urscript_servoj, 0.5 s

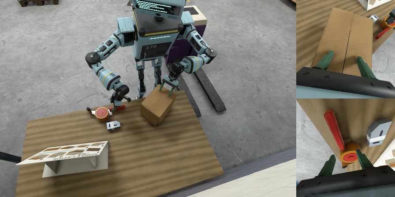R joints 95 60 -90 96 60 -95 -50, 480 -469 103, -3 -47 -88, 100 -4 -1, 63. L joints 99 20 -84 102 61 -62 32, 518 -59 204, 37 -48 -80, -80 -61 0, 72. Torso joints 454. Base. Camera 1080 -409 1115, -50 19 -84, 28 96 5
servoj([1.6560, 1.0538, -1.5750, 1.6744, 1.0401, -1.6655, -0.8711]) # right
rq_move(110) # right
servoj([1.7351, 0.3523, -1.4672, 1.7770, 1.0681, -1.0739, 0.5625]) # left
rq_move(89) # left
set_torso([0.454])
set_base([0.000, 0.000, 0.0000])

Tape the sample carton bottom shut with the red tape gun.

servoj([1.6445, 1.0438, -1.5678, 1.7474, 1.0443, -1.7071, -0.7894]) # right
servoj([1.7243, 0.3425, -1.4800, 1.7534, 1.0706, -1.0693, 0.5493]) # left
